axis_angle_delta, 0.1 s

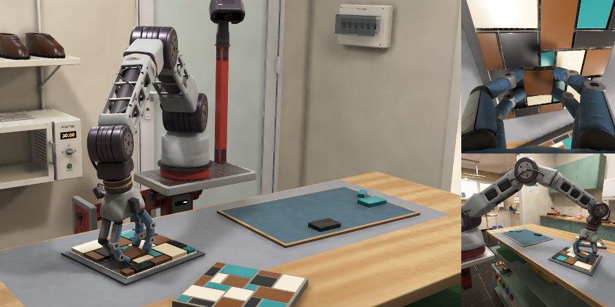R 762 -456 29, -3 18 -98, -19 96 19, 41, tips 18 -28 146, 18 29 146, -18 29 146, -18 -29 146. Camera 1945 -1087 570, -77 59 -23, 60 80 2

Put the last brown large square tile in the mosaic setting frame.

position: 0.0 0.0 0.0; gripper: 4.2; thumb: 0.0 -0.1 0.0; index: 0.0 0.1 0.0; middle: 0.0 0.1 0.0; ring: 0.0 -0.1 0.0
